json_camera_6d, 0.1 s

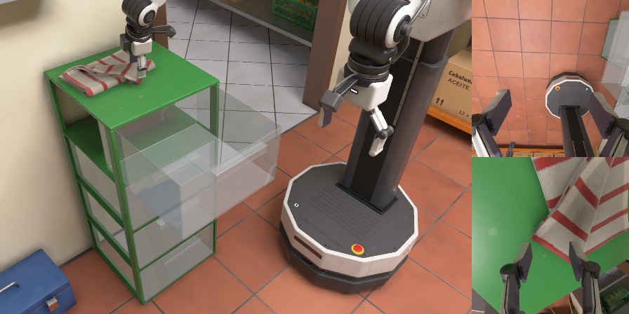R -289 -267 1271, -22 49 84, -45 -82 36, 50. L 200 -33 770, -4 76 65, -69 -49 53, 96. Camera 1580, 4 -76 -65
{"right": {"position": [-0.289, -0.267, 1.271], "rotation": [-0.864, 0.303, -0.402, -0.453, -0.816, 0.359], "gripper": 0.050}, "left": {"position": [0.200, -0.033, 0.770], "rotation": [-0.723, 0.428, -0.542, -0.690, -0.492, 0.531], "gripper": 0.096}}

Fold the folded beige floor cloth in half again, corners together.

{"right": {"position": [-0.291, -0.244, 1.288], "rotation": [-0.851, 0.319, -0.418, -0.474, -0.808, 0.349], "gripper": 0.050}, "left": {"position": [0.200, -0.033, 0.770], "rotation": [-0.723, 0.428, -0.543, -0.690, -0.493, 0.531], "gripper": 0.096}}
